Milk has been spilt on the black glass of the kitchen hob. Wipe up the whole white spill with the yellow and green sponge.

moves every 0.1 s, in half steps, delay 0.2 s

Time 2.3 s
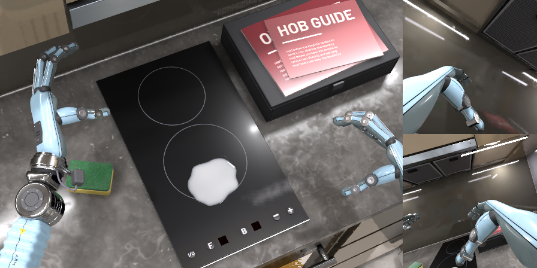C563 R588780385412547505489469595108t516523626i525655627m507655627r489656622l472656603e636842320 L465771412573530562547543423108t516477626i525345627m506345627r489344622l472344603e440786282

L497598479486532516500e502518501
L495596472484530515500e502514501
L494590466483526512500e501510503
L493580462484524510500
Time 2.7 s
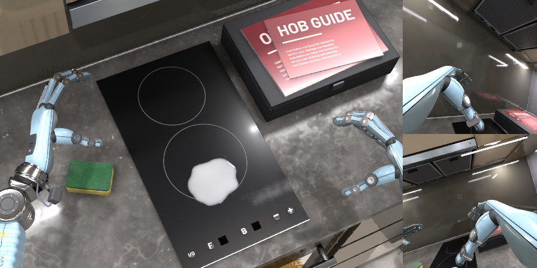C563 R588780385412547505489469595108t516523626i525655627m507655627r489656622l472656603e636842320 L465793407580544540521541411108t516477626i525345627m507345627r489344622l472344603e441790282

L493570462485522509500
L494558466486518507500
L494546471487514505500
L496534476489512504500
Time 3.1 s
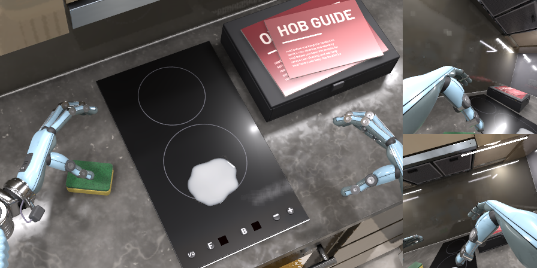C563 R588780385412547505489469595108t516523626i525655627m507655627r489656622l472656603e636842320 L463812398582554518501530405108t516477626i525345627m507345627r489344622l472344603e441793283

L497520483494508504500
L499508493
hold
L501498498
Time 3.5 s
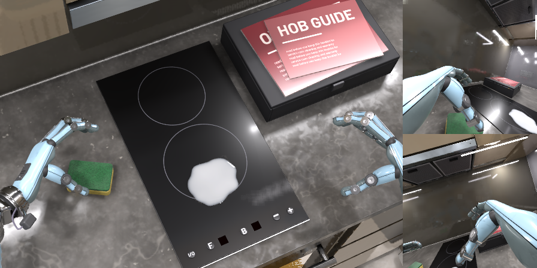C563 R588780385412547505489469595108t516523626i525655627m507655627r489656622l472656603e636842320 L462817394582557510495525403108t516477626i525345627m507345627r489344622l472344603e441793283

hold
hold
hold
L500516500t500495500i500506500m500506500r500506500l500503503
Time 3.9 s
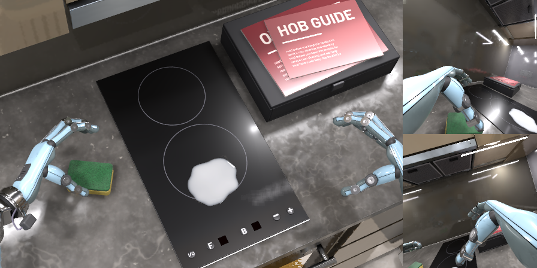C563 R588780385412547505489469595108t516523626i525655627m507655627r489656622l472656603e636842320 L462817393582557510495525403108t516477626i525345627m507345627r489344622l472344603e441793283

L500536500t500491502i500512500m500512500r500512500l500509503
L500550500t500489501i500512500m500512500r500512500
L500552500t500492502i500500501m500499500r500505500l500504500
L500548500498498499500t500491502i500505501m500502500r500503500l500502499
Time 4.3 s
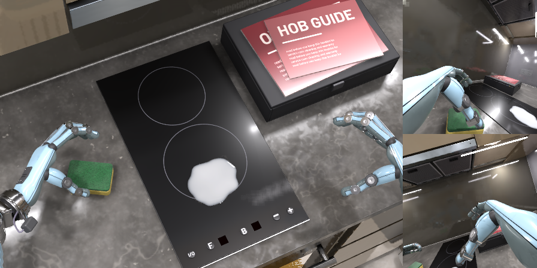C563 R588780385412547505489469595108t516523626i525655627m507655627r489656622l472656603e636842320 L462824394582557510495525403097t516470628i525356627m506355627r489355622l472353607e442797284

L500544500t500498499i500503500m500503500
L500536500500500500500t500498498i500503499m500505500l500502500
L503530499t500500498i500499500m500501500
L501524498t500493501i500504501m500502501
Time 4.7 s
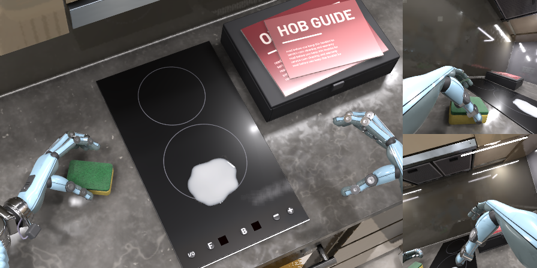C563 R588780385412547505489469595108t516523626i525655627m507655627r489656622l472656603e636842320 L462832394582556511496525403090t516465629i525359628m506357627r489357622l472355606e444801285

L501522498t500501500i500501500m500501500
L500514500t500498501i500504500m500503500r500505500l500505500
Lt500495501i500506501m500504500r500506500
Lt500493501i500506501l500504500
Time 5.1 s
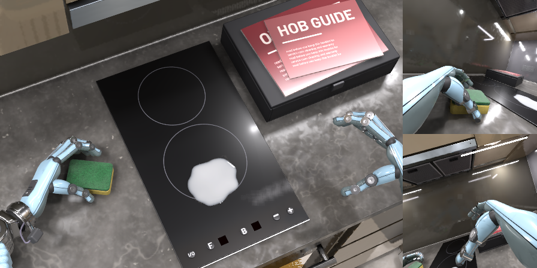C563 R588780385412547505489469595108t516523626i525655627m507655627r489656622l472656603e636842320 L463838394582556510495525403086t516463628i525360628m506359628r489359622l472356607e446805286

Lt500495500i500504500r500503500l500502500
Lt500505498i500494498m500497499r500495500l500495500
hold
Lm500497500l500496500
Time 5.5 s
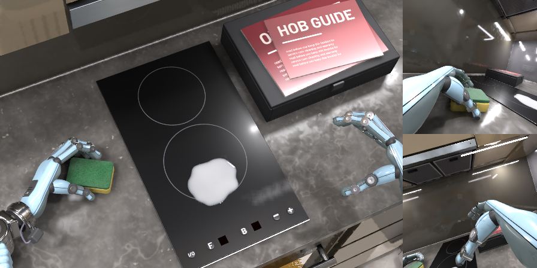C563 R588780385412547505489469595108t516523626i525655627m507655627r489656622l472656603e636842320 L463838394582556510495525403076t516457629i525366629m506362628r489364622l472361607e446805286

Lt500490500i500511500m500511500r500512500l500511500
Lt500488501m500512500r500512500
Lt500488501i500512500m500512500r500512500l500511499
Lt500488500i500511500m500512500r500511500l500511499
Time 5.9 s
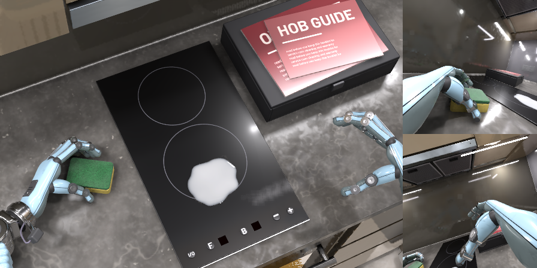C563 R588780385412547505489469595108t516523626i525655627m507655627r489656622l472656603e636842320 L463838394582556510495525403069t516454628i525369627m506368627r489368622l472365607e446805286

Lt500498500i500501500m500501500r500506500l500506500
Lt500495500i500503500m500502500r500506500l500505500
Lt500491500i500505500m500503500r500505500l500504500
hold
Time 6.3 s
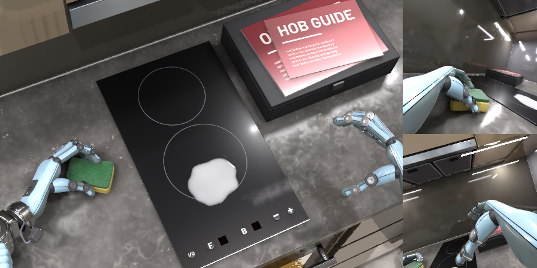C563 R588780385412547505489469595108t516523626i525655627m507655627r489656622l472656603e636842320 L463838394582556510495525403058t516449628i525375627m506373627r489375622l472374606e446805286

hold
Lt500493500i500504500m500505500r500505500l500503500
Lt499493500i500504500r500506500l500504500
Lt499494499m500505499
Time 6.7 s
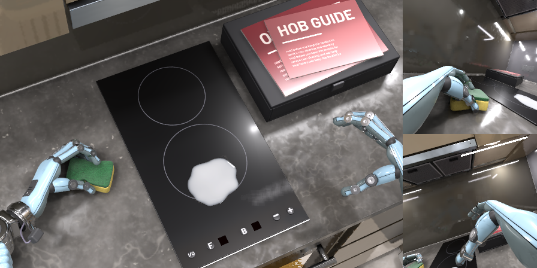C563 R588780385412547505489469595108t516523626i525655627m507655627r489656622l472656603e636842320 L463838394582556510495525403047t517442628i525381627m506376627r489378622l472377606e446805286

Lr500505500l500503500
Lt500490498i500508499m500510499r500501500l500508500
Lt500492499i500506500m500509500l501509500
Lt499494499m500507500
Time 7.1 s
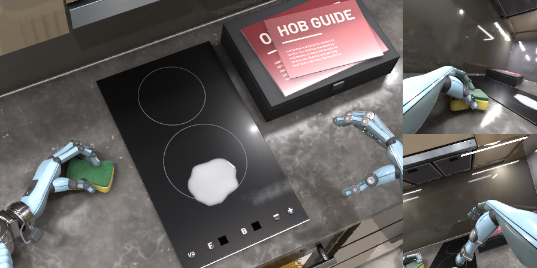C563 R588780385412547505489469595108t516523626i525655627m507655627r489656622l472656603e636842320 L463838394582556510495525403040t517439627i525384627m506380627r489381623l472381606e446805286

Lt499497499i500501500l501501500
Lt499498500l500501500
L499494497t499498500i499500500m500503500
L498474499l500501500
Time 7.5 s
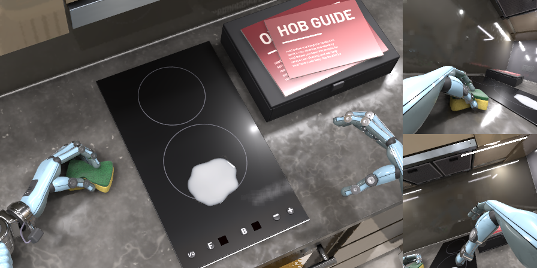C563 R588780385412547505489469595108t516523626i525655627m507655627r489656622l472656603e636842320 L463838394582556510495525403035t517437627i525387627m506383627r489381623l472385606e446805286

L502450501500498500500
R501498498 L513434500500494500500
L533436500500490500500t499497500i501500500
L558452503500482500500
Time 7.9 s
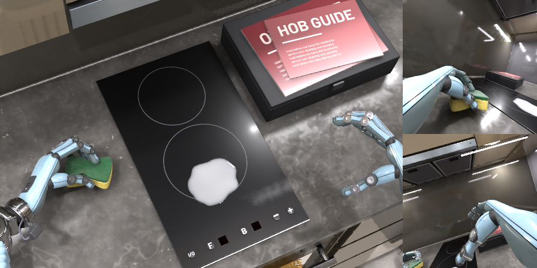C563 R588780385412547505489469595108t516523626i525655627m507655627r489656622l472656603e636842320 L464829394582557512497525403037t517439627i524387627m506383627r489381623l472385606e442799283

L581474506501474498500
L599488506501470498500
L606496505500468500500
L609500506500468500500
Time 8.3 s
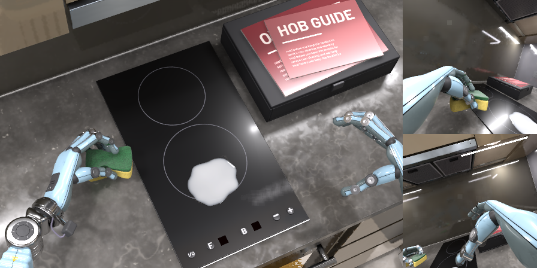C563 R588780385412547505489469595108t516523626i525655627m507655627r489656622l472656603e636842320 L480822396578556527515524404037t517439627i525387627m506383627r489381623l472385606e437794275

L603502506500470500500e522514539
L586506504500476500500e526514543
L573508505502482501500e530518545
L566516506502488501500
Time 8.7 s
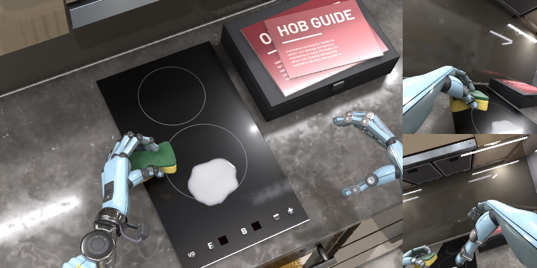C563 R588780385412547505489469595108t516523626i525655627m507655627r489656622l472656603e636842320 L501823397570556543536524410038t517439627i525387627m506383627r489381623l472385606e441796282

L559522505500492500500
L547524504
L532520502500498500500
L514510502
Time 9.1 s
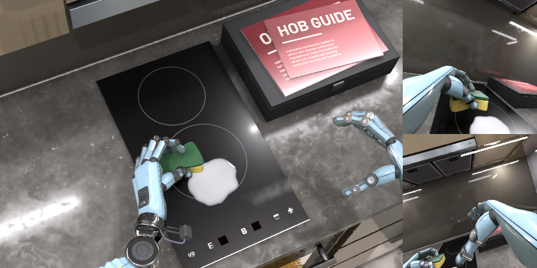C563 R588780385412547505489469595108t516523626i525655627m507655627r489656622l472656603e636842320 L514827399567556548542525413038t517439627i525387627m506383627r489381623l472385606e448803290

hold
hold
hold
hold
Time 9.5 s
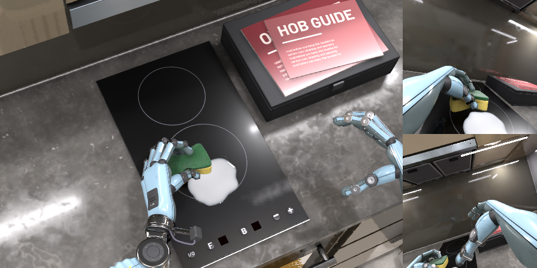C563 R588780385412547505489469595108t516523626i525655627m507655627r489656622l472656603e636842320 L516828399567556549543525413038t517439627i525387627m506383627r489381623l472385606e449804291

L501518498e503508499
L501536498e507522499
L505542503e511532501
L516534508e518530508
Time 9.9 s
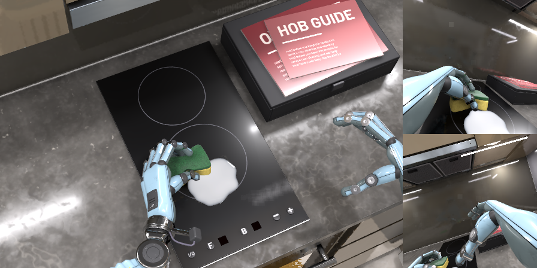C563 R588780385412547505489469595108t516523626i525655627m507655627r489656622l472656603e636842320 L516832399567557549543525413038t517439627i525387627m506383627r489381623l472385606e450806290

L533520515e528520521
L547506522e538510533
L560504528e545506541
L564502529e549506542
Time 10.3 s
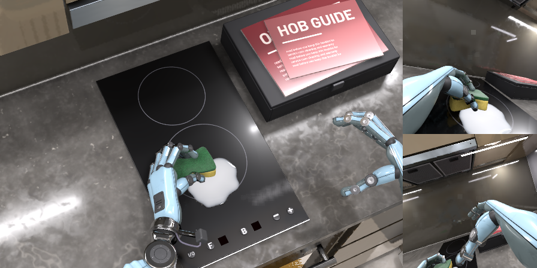C563 R588780385412547505489469595108t516523626i525655627m507655627r489656622l472656603e636842320 L522837402567556549543525413038t517439627i525387627m506383627r489381623l472385606e455811294

R500500500 L565502526e550508539
L562500518e547506532
L547502489e525508514
L523502460e496510494
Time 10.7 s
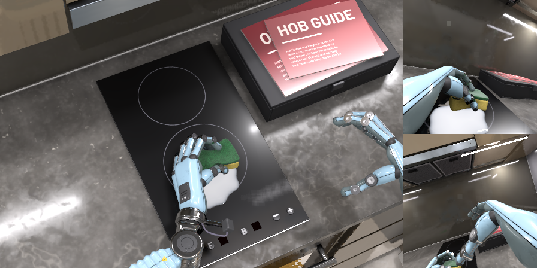C563 R588780385412547505489469595108t516523626i525655627m507655627r489656622l472656603e636842320 L535837407567556549542525413038t517439627i525387627m506383627r489381623l472385606e466812302

L486502454l500501500e470506475
L454502461t500497499e455500464
L438502467e449494459
L434502465e448492456
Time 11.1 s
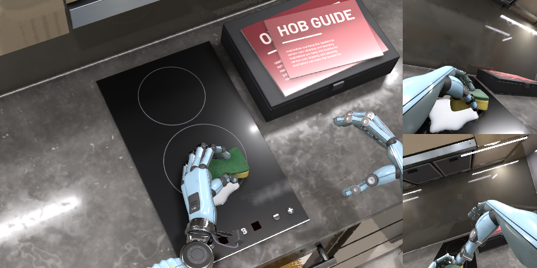C563 R588780385412547505489469595108t516523626i525655627m507655627r489656622l472656603e636842320 L534837399566556549542525413038t517439627i525387627m506383628r489381623l472385606e461813299

L438502463e449492452
L450502460r500500499e457494454
L488502459e478502472
R503500499 L526500468e503508499
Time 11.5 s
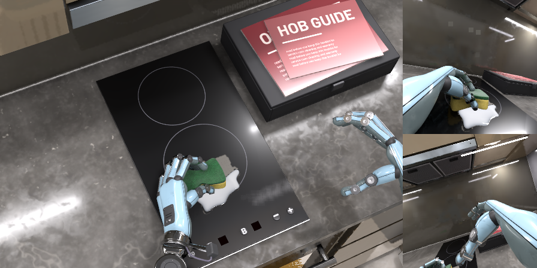C563 R588780385412547505489469595108t516523626i525655627m507655627r489656622l472656603e636842320 L522837392567556549542525413037t517438627i525387627m506383628r489380622l472385606e451812289

L552502493e525512522
R503500499 L561502515r500500501e542512539
L563502527e548510544
L564502527e551508543
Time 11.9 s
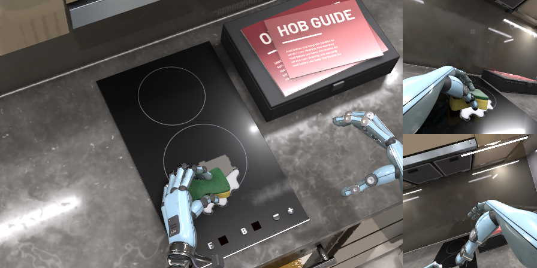C563 R588780385412547505489469595108t516523626i525655627m507655627r489656622l472656603e636842320 L530837390566556549543525413036t517438627i525387627m506383627r489380622l472385606e455814292

L563500516e547510537
L554500498e536510523
L520500472e505510498
R498498499 L487500452e474506475
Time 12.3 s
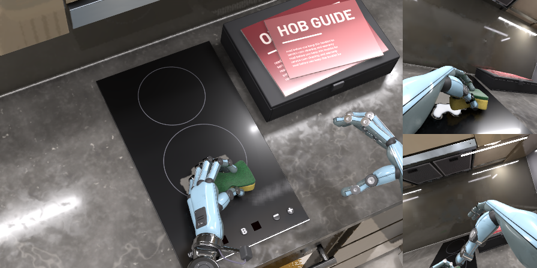C563 R588780385412547505489469595108t516523626i525655627m507655627r489656622l472656603e636842320 L543837393566557549543525413036t517438627i525387627m506383627r489379623l472385606e465816300

L458502452e455500464
L442502463e449494457
R500500500 L435502468e447490452
L433498469e448486450
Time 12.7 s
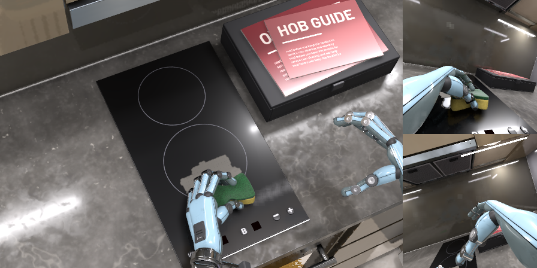C563 R588780385412547505489469595108t516523626i525655627m507655627r489656622l472656603e636842320 L537837384567557549542525413036t517438627i525387627m506383628r489379623l472385606e457816294

R498500499 L438486472e451478453
L447470476e456466462
R501498498 L455456484l501501500e463456470
L452450493e466450473
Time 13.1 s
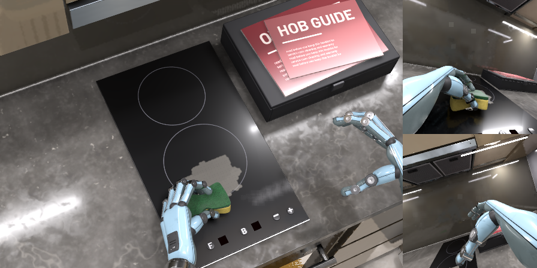C563 R588780385412547505489469595108t516523626i525655627m507655627r489656622l472656603e636842320 L526835379567557549543525413036t517438627i525387627m506383628r488379623l472385606e449813286

R501500498 L439456507e466452469
L427470515e468458463
L434480514e476468467
L454486510
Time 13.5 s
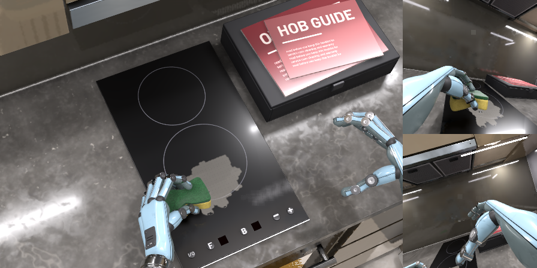C563 R588780385412547505489469595108t516523626i525655627m507655627r489656622l472656603e636842320 L512825379567557548542525413036t517438627i525387627m506383628r488379623l472384606e439801277

L475492506
hold
hold
hold
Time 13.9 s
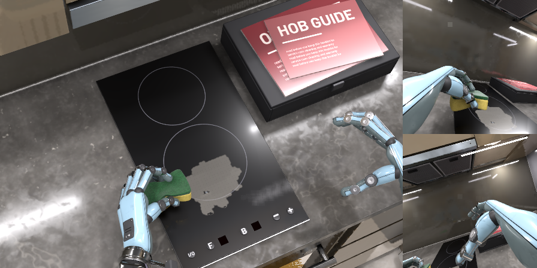C563 R588780385412547505489469595108t516523626i525655627m507655627r489656622l472656603e636842320 L505823381567556548542525413036t517438627i525387627m506383628r488379623l472384606e437798274

R500500500
L504502500
L521506503
L542514508
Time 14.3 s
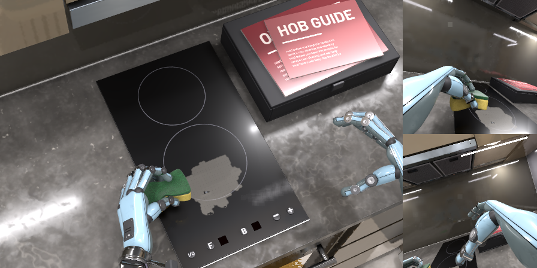C563 R588780385412547505489469595108t516523626i525655627m507655627r489656622l472656603e636842320 L505823381567556549542525413036t517438627i525387627m506383628r488379623l472384606e437798274

L563520511e533526548
L572526511e541530554
L559534510
L539542507
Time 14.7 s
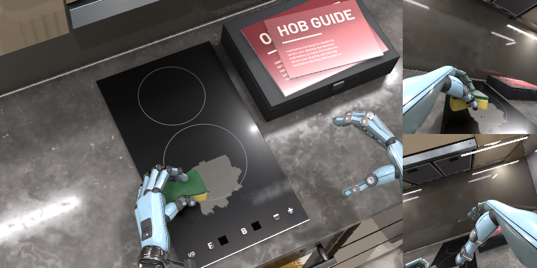C563 R588780385412547505489469595108t516523626i525655627m507655627r489656622l472656603e636842320 L518827383567556549543525413036t517438627i525387627m506383628r488379623l472384606e444804283

L523540506
L519536507
L529522513e526520521
L544508520e534510536
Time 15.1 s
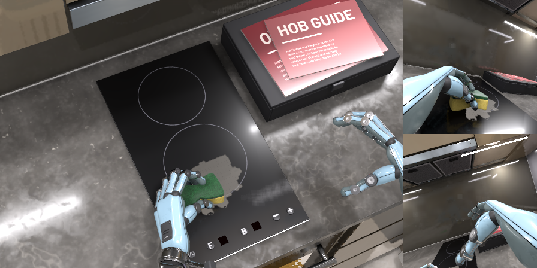C563 R588780385412547505489469595108t516523626i525655627m507655627r489656622l472656603e636842320 L525836385567557549542525413036t517438627i525387627m506383628r488379623l472384606e449813287

L557506515l500501500e542512539
L559504501e539514531
L540504475500500500500e519514511
L515504454e496512489
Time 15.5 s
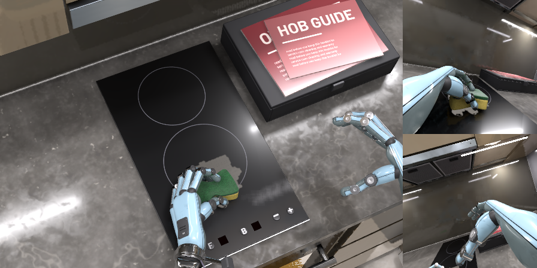C563 R588780385412547505489469595108t516523626i525655627m507655627r489656622l472656603e636842320 L535837387566557549543525413036t517438627i525387627m506382627r488379623l472384606e457815293

L481504451e472504470
L454500461e457492458
L446488469e453478459
L450472475
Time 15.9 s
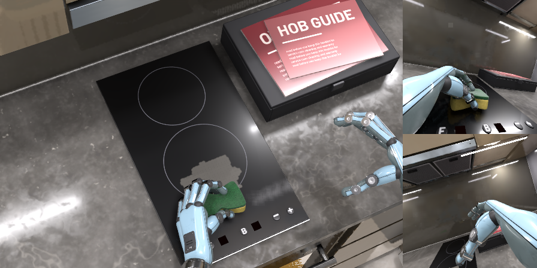C563 R588780385412547505489469595108t516523626i525655627m507655627r489656622l472656603e636842320 L532837379566556549543526413036t517438627i525387627m506382628r489379623l472384606e452816289

R501498498 L454454485
L453448496
R500500500 L441458508e465444471
L429470516e466450464
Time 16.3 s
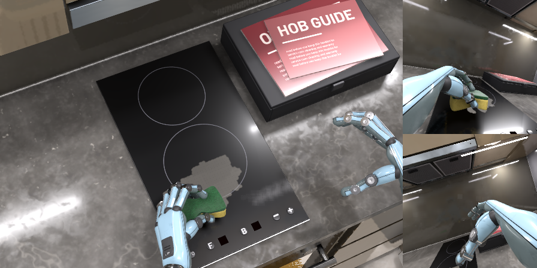C563 R588780385412547505489469595108t516523626i525655627m507655627r489656622l472656603e636842320 L523830375566556549543525413036t517438627i525387627m506382628r488379623l472384606e446811283

L435480516
L453488511
L475492506
hold
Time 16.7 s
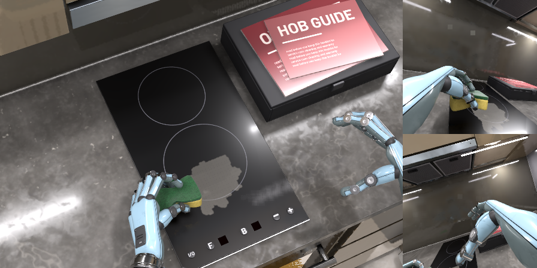C563 R588780385412547505489469595108t516523626i525655627m507655627r489656622l472656603e636842320 L509824379567556549543525413036t517438627i525387627m506382628r488379623l472384606e438800275

L498500499
hold
L497500501
L481500507500506500500
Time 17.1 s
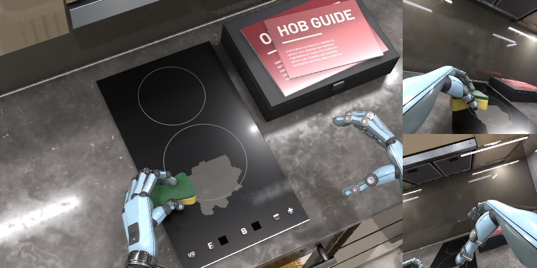C563 R588780385412547505489469595108t516523626i525655627m507655627r489656622l472656603e636842320 L508824379566556549543525413036t517438627i525387627m506382628r488379623l472384606e438800275

L461500513500512500500
L434500520500520500500
L415500527500526500500
L404500531500528500500
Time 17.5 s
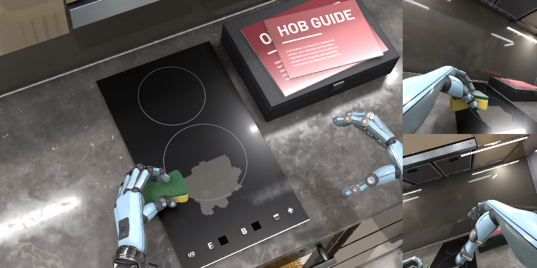C563 R588780385412547505489469595108t516523626i525655627m507655627r489656622l472656603e636842320 L500824382571556543535525410036t517438627i525387627m506382628r488379623l472384606e435797270

L401500534500528500500
L401500534500528500500
L404502533499528502500
L415504527499524502500
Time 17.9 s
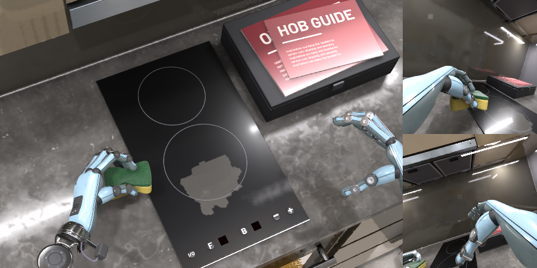C563 R588780385412547505489469595108t516523626i525655627m507655627r489656622l472656603e636842320 L482824387578556528516525404036t517438627i525387627m506382628r488379623l472384606e434796267

L430510523500520500500
L450524517500512500500
L469540510500508500500
L485544504
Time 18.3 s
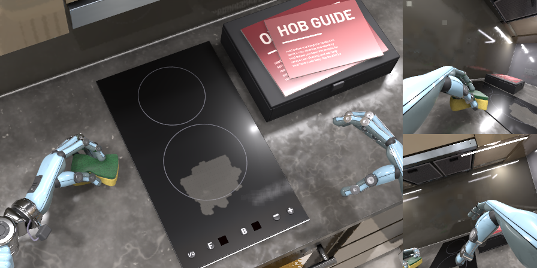C563 R588780385412547505489469595108t516523626i525655627m507655627r489656622l472656603e636842320 L464827393582557512498525403036t517438627i525387627m506382628r488379623l472384606e441800281

L495540502
L498532499
L499524497
L500512500
